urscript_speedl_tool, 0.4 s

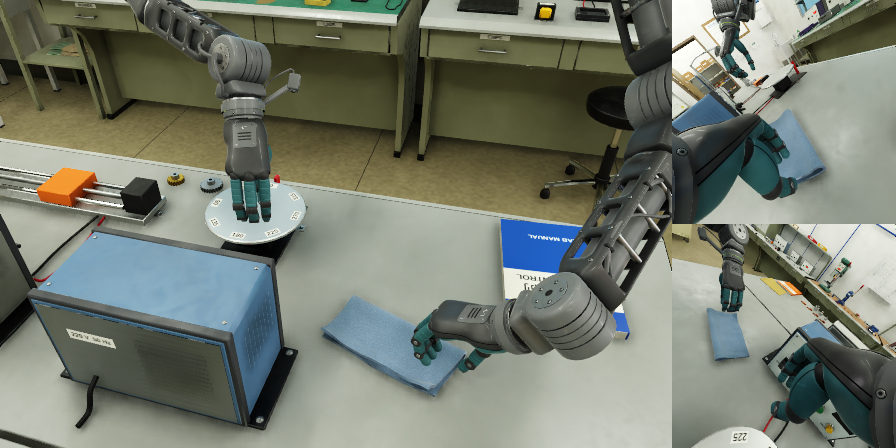R -127 512 696, 0 100 0, 9 0 -100, 29, tips 15 25 124, 21 69 125, 4 69 125, -12 69 121. L 151 632 492, -10 99 8, 81 13 -58, 30, tips 15 -24 124, 21 -69 125, 4 -69 125, -13 -70 122. Base. Camera 680, -1 62 78, 100 2 0

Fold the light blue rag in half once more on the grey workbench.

speedl(in_tool([0.000, 0.000, 0.000, 0.00, 0.00, 0.00]), a=5) # right
rq_move(177) # right
set_thumb([0.000, 0.000, 0.000]) # right
set_index([0.000, 0.000, 0.000]) # right
set_middle([0.000, 0.000, 0.000]) # right
set_ring([0.000, 0.000, 0.000]) # right
speedl(in_tool([0.000, 0.000, 0.072, 0.00, 0.00, 0.01]), a=5) # left
rq_move(177) # left
set_thumb([0.000, 0.000, 0.000]) # left
set_index([0.000, 0.000, 0.000]) # left
set_middle([0.000, 0.000, 0.000]) # left
set_ring([0.000, 0.000, 0.000]) # left
set_base([0.000, 0.000, 0.000])
